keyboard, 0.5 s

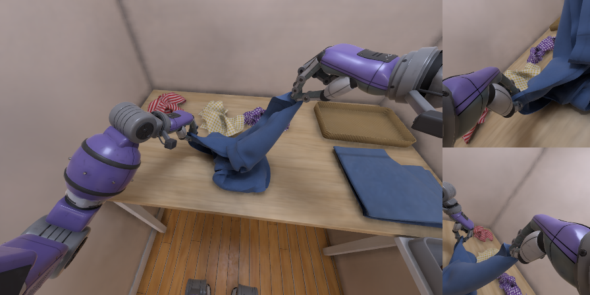R 163 189 289, -31 85 42, -51 -52 68, 0, tips 18 45 122, 23 51 124, 6 53 125, -10 43 56. L -107 402 364, 9 98 16, -46 18 -87, 0, tips 18 -44 122, 24 -57 125, 6 -54 124, -10 -43 56. Base. Head 6 52. Camera 1317, 0 78 62, 100 0 0

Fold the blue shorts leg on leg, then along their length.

R> d5 r22 w3 i2 j1 L> a14 r66 s9 i6 e4 l4
